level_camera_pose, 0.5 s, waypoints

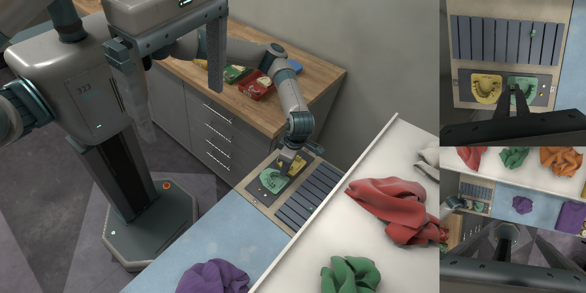R -53 264 292, 0 100 0, -65 0 -76, 128. L 246 846 569, 0 100 0, -54 0 -84, 13. Base. Camera 914, 0 77 63, 100 0 0
R487566323500600500435500424128 L561711392500600500446500416013 B500500500

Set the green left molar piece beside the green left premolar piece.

L561715392500600500445500417009
